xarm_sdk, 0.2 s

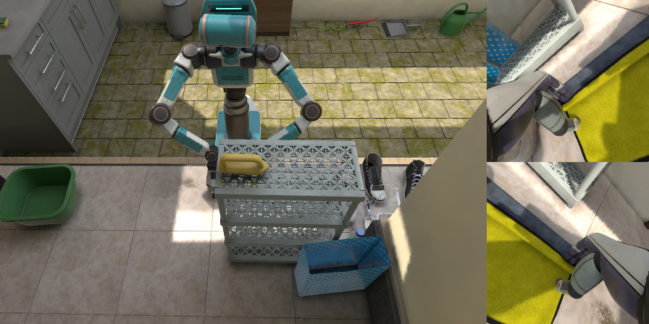R 545 -83 27, -17 -1 -99, 99 4 -17, 43, tips 15 18 122, 21 77 123, 4 76 123, -12 77 119, -28 79 107. L 535 140 27, -17 -1 -99, -98 -5 17, 43, tips 15 -18 122, 21 -76 123, 4 -76 123, -13 -77 119, -27 -78 107. Camera 1452 116 1580, -57 -3 -82, -2 100 -3
right.set_servo_cartesian([544.6, -82.6, 27.1, -170.4, 0.1, 92.3])
right.set_gripper_position(397)
right.move_thumb(15.4, 18.1, 121.7)
right.move_index(20.8, 76.7, 122.6)
right.move_middle(3.8, 76.4, 123.0)
right.move_ring(-12.1, 77.4, 119.2)
right.move_little(-27.5, 78.7, 107.0)
left.set_servo_cartesian([535.3, 139.9, 27.1, 170.2, 0.1, -87.1])
left.set_gripper_position(395)
left.move_thumb(15.0, -18.1, 122.1)
left.move_index(21.0, -76.4, 123.0)
left.move_middle(3.9, -76.3, 122.5)
left.move_ring(-12.5, -77.1, 119.4)
left.move_little(-27.2, -78.3, 106.9)

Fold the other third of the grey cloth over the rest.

right.set_servo_cartesian([515.5, -84.8, 27.5, -170.3, 0.2, 92.2])
right.set_gripper_position(398)
right.move_thumb(15.0, 17.6, 121.5)
right.move_middle(3.8, 76.2, 122.5)
right.move_little(-27.6, 78.9, 107.0)
left.set_servo_cartesian([506.3, 138.7, 27.5, 170.2, 0.1, -87.1])
left.set_gripper_position(394)
left.move_thumb(15.1, -18.2, 122.2)
left.move_ring(-12.5, -77.1, 119.7)
left.move_little(-27.0, -78.3, 106.9)
